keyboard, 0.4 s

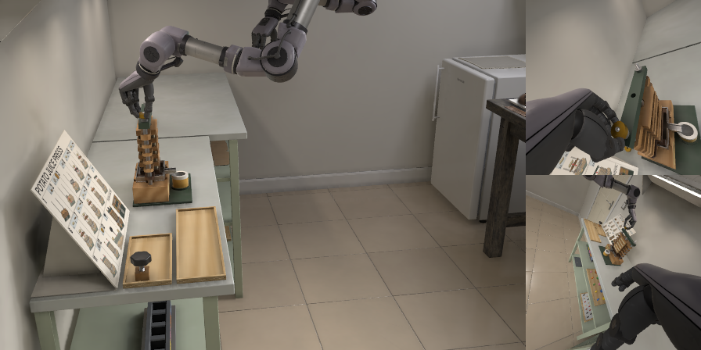R 8 429 2283, 0 100 0, -60 0 -80, 96, tips 15 -10 124, 26 103 125, 5 104 125, -11 40 66, -27 37 59. L -353 472 1653, 0 100 -1, 78 0 -63, 16, tips 17 -32 124, 22 -69 126, 5 -57 124, -12 -43 56, -28 -40 51. Base. Camera 757, -1 37 93, 100 2 0

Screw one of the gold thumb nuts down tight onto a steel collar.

L> a1 f1 s3 q1 x15 thumb 0 3 2 index 0 -3 1 middle 0 -1 1
